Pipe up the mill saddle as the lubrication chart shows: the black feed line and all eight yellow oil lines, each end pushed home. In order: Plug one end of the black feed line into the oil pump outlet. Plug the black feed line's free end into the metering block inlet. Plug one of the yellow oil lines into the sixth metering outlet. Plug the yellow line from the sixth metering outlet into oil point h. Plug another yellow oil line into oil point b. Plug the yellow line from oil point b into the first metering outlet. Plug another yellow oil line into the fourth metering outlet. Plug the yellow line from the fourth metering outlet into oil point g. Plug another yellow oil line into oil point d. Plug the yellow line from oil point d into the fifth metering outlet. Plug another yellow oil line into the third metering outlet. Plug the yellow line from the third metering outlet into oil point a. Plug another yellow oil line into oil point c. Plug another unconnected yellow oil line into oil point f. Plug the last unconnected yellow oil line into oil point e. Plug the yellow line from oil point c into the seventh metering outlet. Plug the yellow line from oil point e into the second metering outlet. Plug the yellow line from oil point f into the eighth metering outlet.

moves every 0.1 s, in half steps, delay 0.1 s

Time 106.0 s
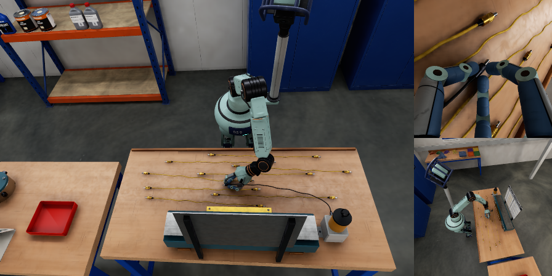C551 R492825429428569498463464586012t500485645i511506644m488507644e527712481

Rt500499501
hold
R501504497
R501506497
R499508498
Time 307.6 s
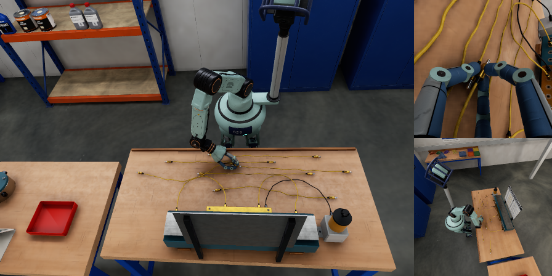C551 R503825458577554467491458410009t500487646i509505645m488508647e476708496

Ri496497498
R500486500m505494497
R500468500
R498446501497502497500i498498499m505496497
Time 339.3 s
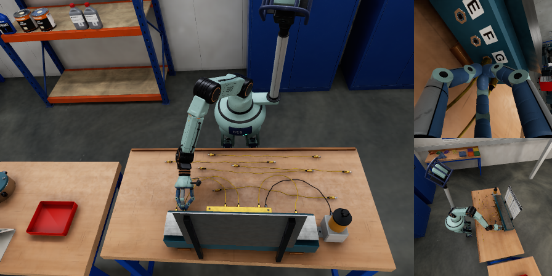C551 R437814393495547412412456482001t500491645i505503645m492504645e475716489

R500500506t500502500i498499499m504498498
Rt500502499i497498498m504498498
Rt500503498i496497497m505497497
Rt500504498i495497497m506496497
hold
R501500504
Rt500501499i498499499m503499498
Rt500496501i505503501m497502500
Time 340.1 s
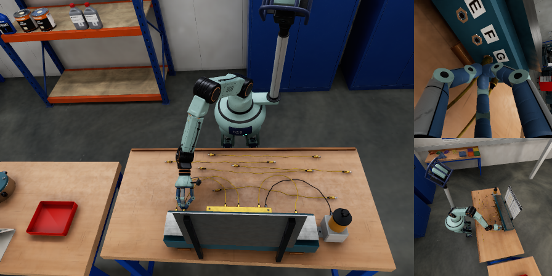C551 R437814394495546412412456482000t500491645i506503645m493504645e475716490

Rt500492501i509505502m493504501
Rt500492501i508505502m492504501
hold
Rt500498500
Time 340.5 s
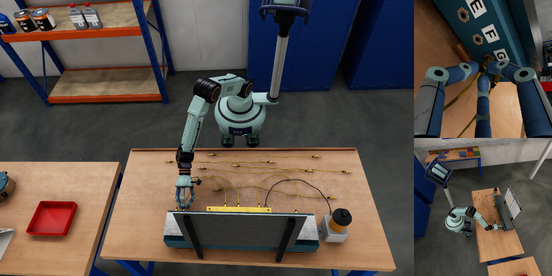C551 R437814395495547412412456482016t500483646i513508647m487508646e475716490

hold
R498498501
R499490504
R499482509m499500501
R499474515
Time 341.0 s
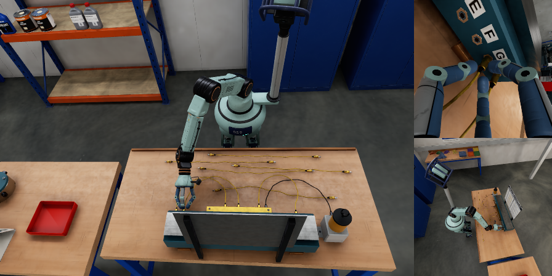C551 R437813395495547412412456482018t500482646i514508647m485509646e475715490

R501472521500502500500
R505474526502508499500m501500500
R509480531502514499500i501501500m500500499
R517476541502524499500
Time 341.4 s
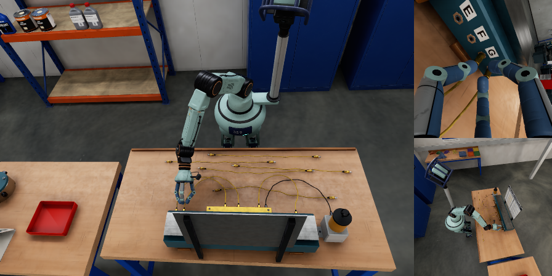C551 R437808399492547412412456484019t500482646i514508647m484509647e477709494

R523470551502532499500
R525468557504534499500
R523472558504534501500
R521482552503534501500
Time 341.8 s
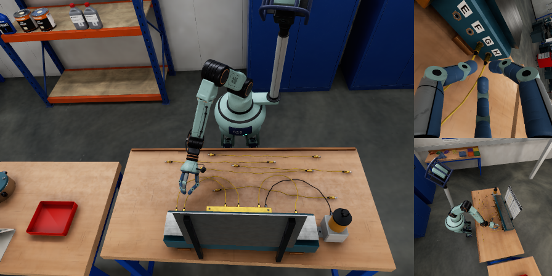C551 R441801410475548416410457502020t500482646i515509647m484509646e487699500

R522492547502536499500
R520502542502536499500
R519508540502536499500
R518512536500536500500
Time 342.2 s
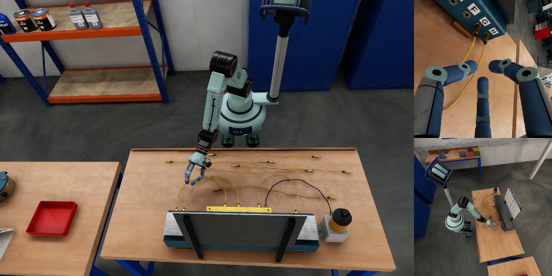C551 R445799421454549426413457525020t500482646i515509647m484509646e496693504

R517514534500534500500
R519514534500534500500
R519514534500536500500
R521510533503538501500
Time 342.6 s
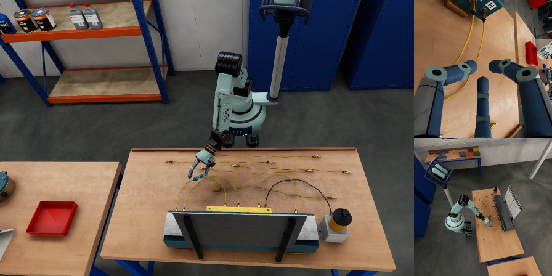C551 R448802429437550440422457546020t500482646i515509647m484509646e502692502

R520508531503536501500
R520508531500536500500
R519510534500536500500
R519512534500534500500
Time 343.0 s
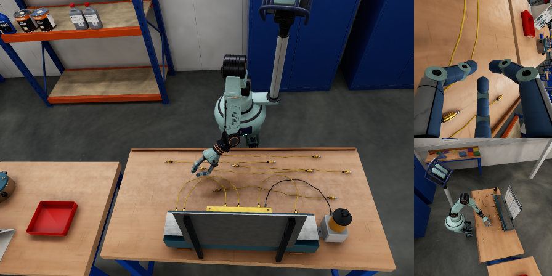C551 R452804437423550459438457565020t500482646i515509647m484509646e508694499

R519514534500536500500
R516518532501536497500
R514524531501536497500
R512526527501534497500
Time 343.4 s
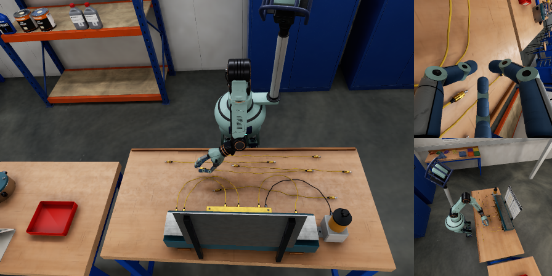C551 R456807446416551481456457579020t500482646i515509647m484509646e512697495

R512528527501534496500
R510530526501534496500
R505532526501534496500
R501538521501524496500
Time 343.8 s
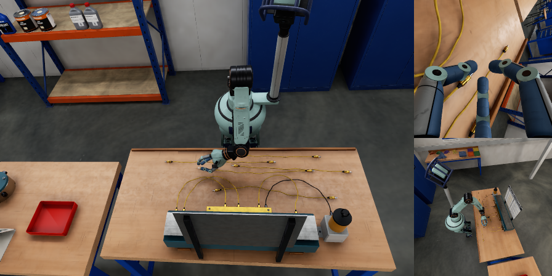C551 R458813452415553503476458588020t500482646i515509647m484509646e513702489

R498542513499512498500
R498538505500506500500
R498528501
R499516498
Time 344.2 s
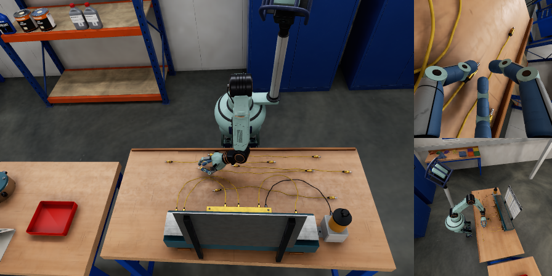C551 R458822456417554513487458590020t500482646i515509647m484509646e512708483

hold
R500500500
hold
hold
R498506501500502500500
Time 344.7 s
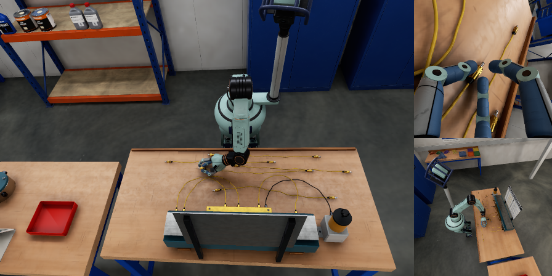C551 R458824456417554513487458590020t500482646i515509647m484509646e512710482

R499514503500506500500
R499514503
R497510499500502500500
R499506498
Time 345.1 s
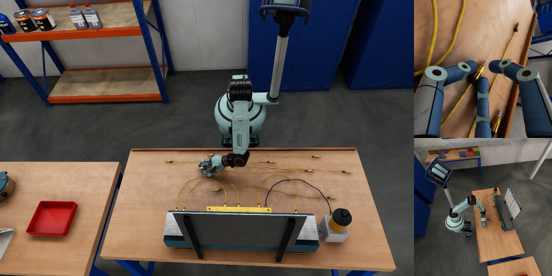C551 R458826456417554516489458590020t500482646i515509647m484509646e512712481

Rt500498501m499500501
hold
Rt500502501i496497500m502497501
Rt500501501i498498499m501498500
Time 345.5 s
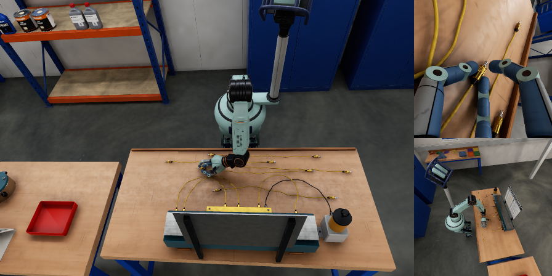C551 R458826456417554516490458590018t500484646i515509647m485510646e512712480

Rt500502499i495497497m504496498
Rt500503499i494496497m505496497
Ri495497498
hold
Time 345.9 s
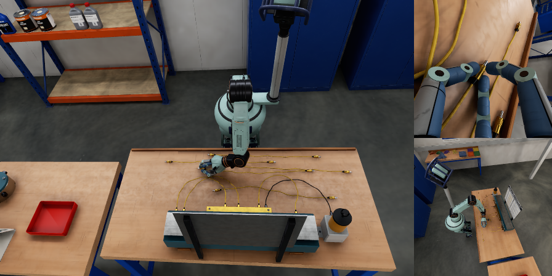C551 R458826456417554516490458590011t500486645i510506645m488508646e512712480

hold
hold
Rm503496498
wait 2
R499502503
hold
R498496501
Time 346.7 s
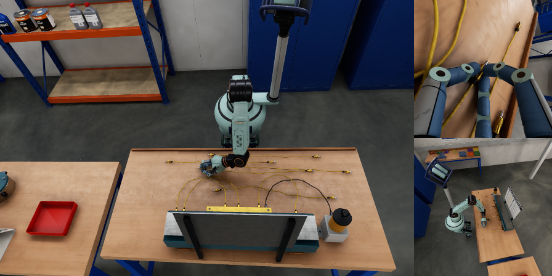C551 R458826456417554516490458590008t500487646i507504644m488508646e512712480

R499488503
R503484508500502500500m502496499
R510484516500504500500i501501501m502497499
R522486537500510500500
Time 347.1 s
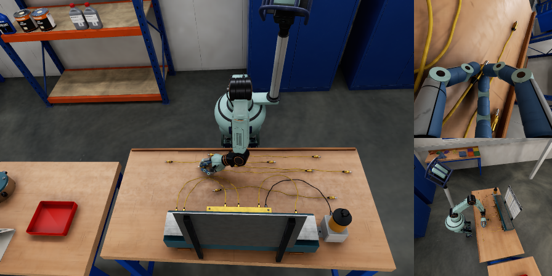C551 R458824457418554516491458590008t500487646i507504644m488508646e512710481

R534488558500516500500
R539492571500520500500
R539492573500520500500
R534496564502518499500
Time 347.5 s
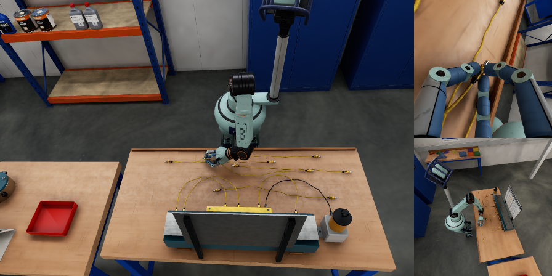C551 R466822470420554525501459591009t500487646i508505645m488508646e515706485

R524502549502516499500
R512508526t500503499i499499500m503497499
R503512508
R502512499t500502499
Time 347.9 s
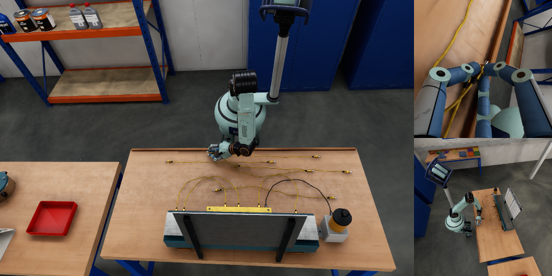C551 R470822479423554532508458590008t500487646i508505645m488508646e517705486

R502510499
R502508499
R500508500
R500508500i501500500m500495499
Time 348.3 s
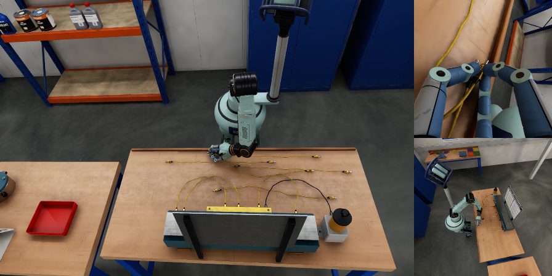C551 R471824479423554533509458590007t500487646i507504645m490510646e517707484

R500508500
R498506501
Rt500503499i498499499m499494499
Rt500504499i496498498
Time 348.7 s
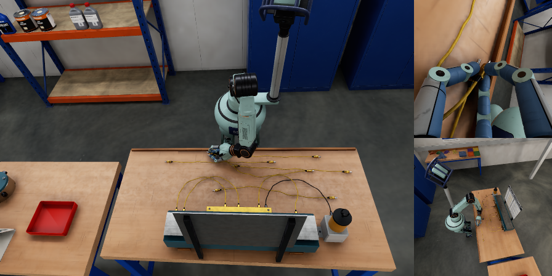C551 R471825479423554533509458590009t500486646i510505645m489508646e517708484

Rm501496499
R498500501t500504498i496497497m503496498
R498488501t500504498i495496498m504496498
R499472498i496496498
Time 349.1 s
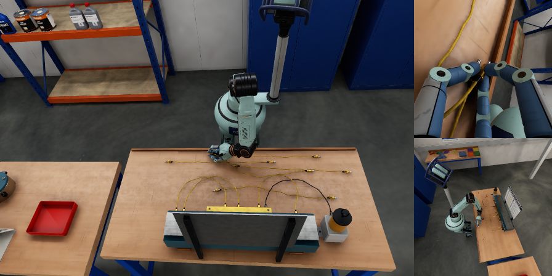C551 R471824479423554533509458590009t500487646i509505644m488507646e517707484

R505460492501490502500t500503499i498498500m503498499
R512456485501480502500i499499499
R517460481501474504500m503498498
R518464479501472504500
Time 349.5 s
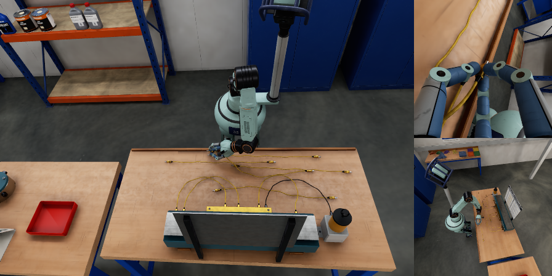C551 R472816476419554525500458591009t500487646i508504645m488508647e519702490

R519468476501470504500
R519468476499470504500
R518470474499470504500
R518474472501470504500
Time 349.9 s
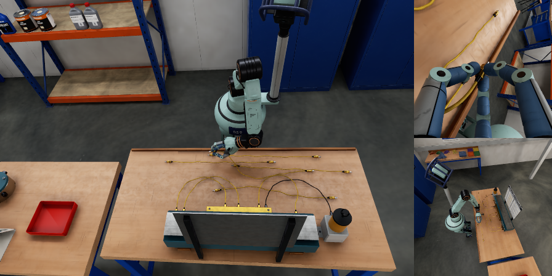C551 R476809471414551506481457588009t500487646i509505645m488508646e523696496

R516480469501470502500
R517484464500470500500
R516486462500470500500
R516488462500470500500
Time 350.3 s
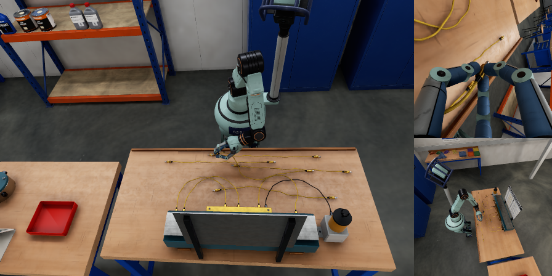C551 R480804463414550487462456582009t500487646i509505645m488508646e524692501

R515488460500468500500
R514488463500468500500
R514488463500470500500
R515488460498470501500i497498499m503499499
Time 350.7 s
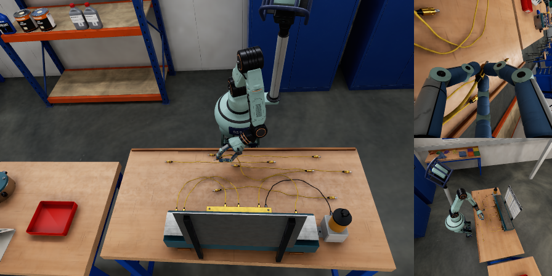C551 R483802454420550467444456570009t500487646i509505645m488508646e524690505

R518490462500470500500
R518490462500468500500
R515490460499468498500
R513494459499468498500i497498498m504497498
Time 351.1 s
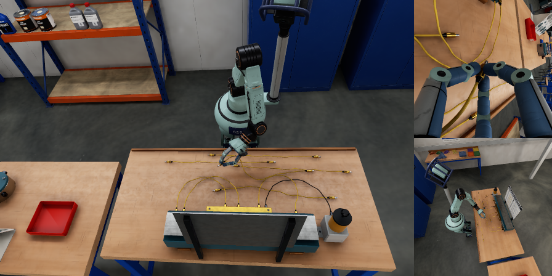C551 R487799445429550450430456556009t500487646i508504645m488509647e523688508

R510500458500470500500t500504498i496498498m505497498
R510504458500470500500t500505498i495497497m507496497
R511504455498468501500
R510506458497468499500m506496497
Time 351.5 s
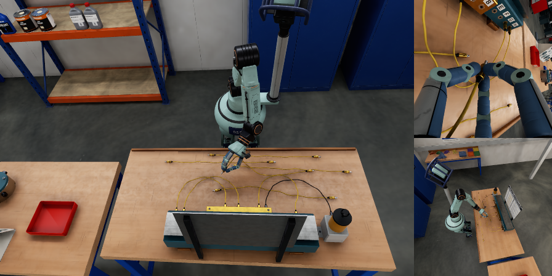C551 R490800435443550435419456538008t500488646i508504645m488508647e520688508

R510508458499470498500i495498498
R510508458500470500500t500504498i496499498m505497498
R512508457500468500500t500503498i497499498m504497498
R510508458500468500500t500503499i497499499
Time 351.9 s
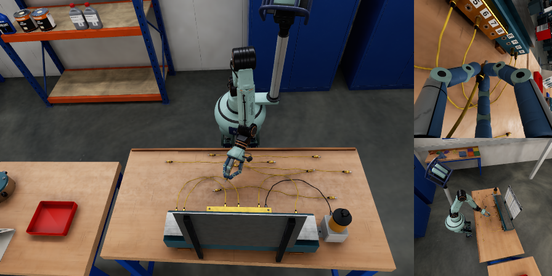C551 R493801425459550424412456519008t500488646i508504645m488509647e517689506

R505510462498470501500t500502499m503497498
R502516465496470499500t500504498i495498497m505496497
R502522470492470501500i496498498
R500526472487472500500t500503499m504497498
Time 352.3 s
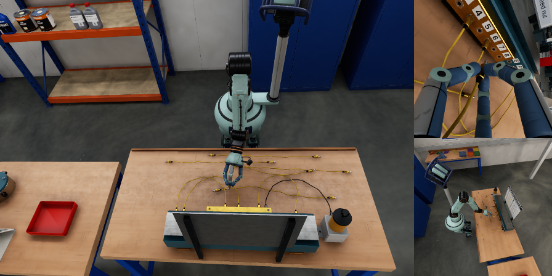C551 R495804416477548415410456499008t500488646i508504645m488508647e513692501

R500530472487472500500i496498498m505496498
R502530471487470500500t500504498i495498497m506496497
R502528470487472500500
R499526468488476502500t500503499i497499499m504497498
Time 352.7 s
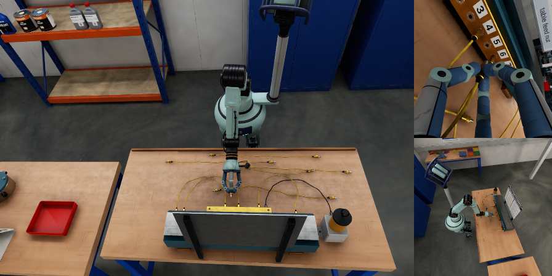C551 R496810410496540408412455484008t500488646i507504645m488508647e506700492

R497522463492484501500
R496516459t500502499
R498512465i499499500m505496498
R499510475t500502499i499500500m504496498
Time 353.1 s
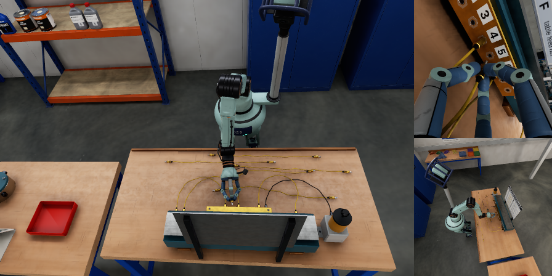C551 R495814402504536407414453479008t500487646i508504645m488508647e501708485

Ri500501500m504497498
R500500494t500502499m503498498
Ri501501500
Rt500501500m503498499
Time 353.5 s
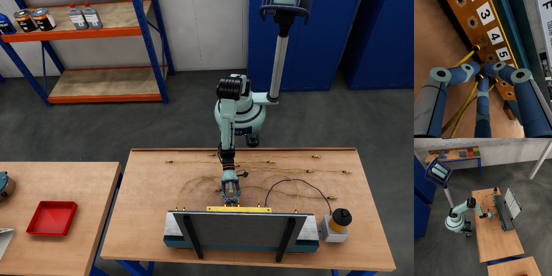C551 R495815400504536407414453479009t500487646i508505645m487507647e501710483

Rt500503499i499499500m505498498
Rt500505498i497498498m507496496
Rt500504498i497498499m507497497
Rt500503499i499499500m505497498
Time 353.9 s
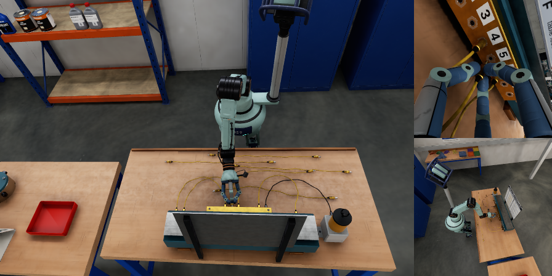C551 R495815400504536407414453479009t500487646i508504645m487507647e501710483

Rm505498498
R500496494496504501500t500502499m504498498
R500494487494508500500i500500499
R502494487496506499500t500502499i500501500m504498499
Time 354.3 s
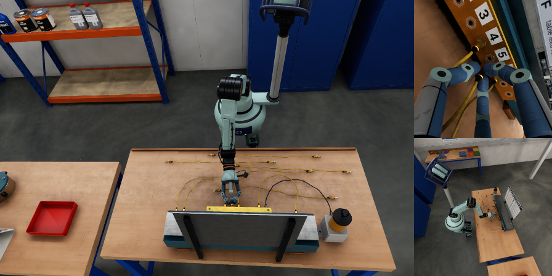C551 R495815399502534406414453481009t500486647i508504646m487507647e501710483

R502496487m504499499
R500498487i499500500m506499498
R502500487498500501500i500499500
Ri501500500m506500498
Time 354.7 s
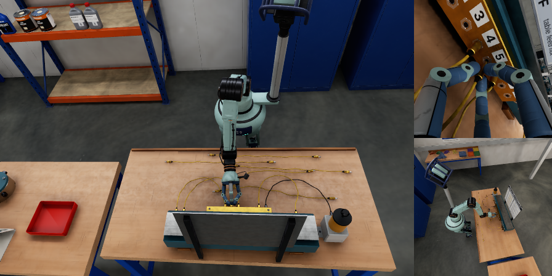C551 R495815397500534406413453484010t500486647i508505645m484506648e502711482

R501498491
hold
hold
Ri499499500m507499498
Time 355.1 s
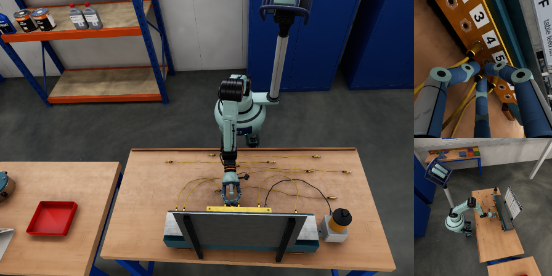C551 R495815396500533406413453484011t500486647i509505645m484506648e502711482

Rt500503499
Rm508499497
Ri499499499
R500496494t500506497i495497497m512496495
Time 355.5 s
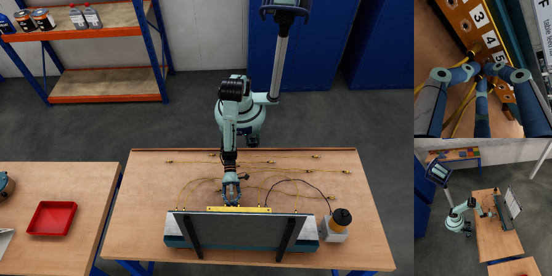C551 R495815396500533406413453484010t500487646i508504646m485506647e502711482

R500494494t500509496i492495495m515494493
R501494491
R500494489
R500494489
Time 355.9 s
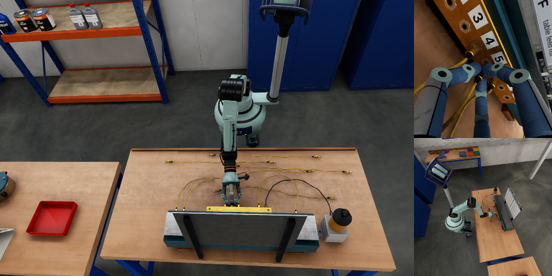C551 R495814396500533406413453484007t500488646i506503644m484505647e503711482

R502496489m516495493
R502496489
hold
hold
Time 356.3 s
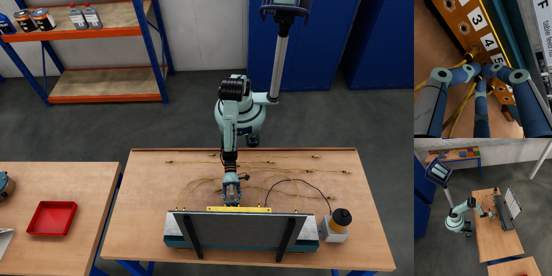C551 R496814396500533406413453484007t500488646i505503644m484504647e503711482

R498496494m516495493
R499496498501500502500t500506497i497499498m513496494
R501498502507502502500t500500499i503502501m507500497
R500500506515506501500t500496500i508505502m502503499
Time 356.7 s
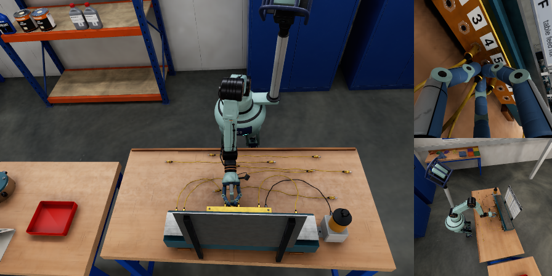C551 R495814396499535406413453484007t500488646i506503644m484505647e503711482

R500504513519506499500t500495501i509506503m501503500
R502506518519506499500t500496501m501504500
R502504512513504500500t500497501m501504500
Rm500501499
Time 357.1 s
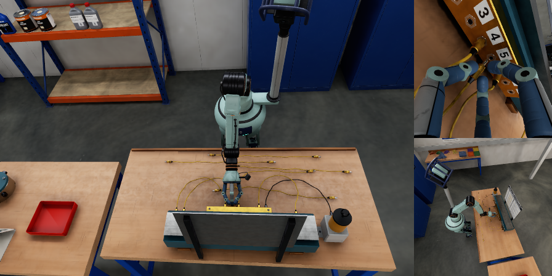C551 R496815399495546411412456482017t500483647i514508647m485508647e505706486

Rt500498500
R500500500
R501498502
R499492504
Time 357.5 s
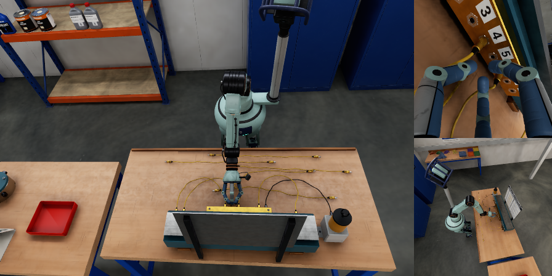C551 R496816399495547412412456482019t500482647i515509647m485509646e506706486

R498482507
R500468513m500500501
R505458519t500501500
R516462522500496500500
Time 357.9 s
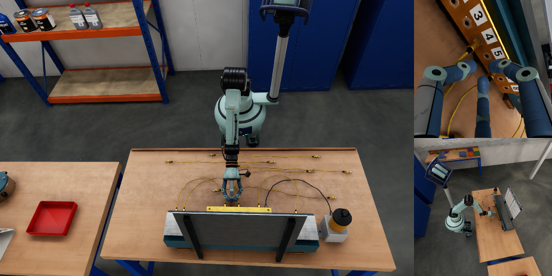C551 R496810401495547412412456482020t500481647i515509647m485509647e506702490

R532468522502492499500i501500500m499500500
R551464530503486501500
R565456538504480501500t500499500
R568456541504478501500
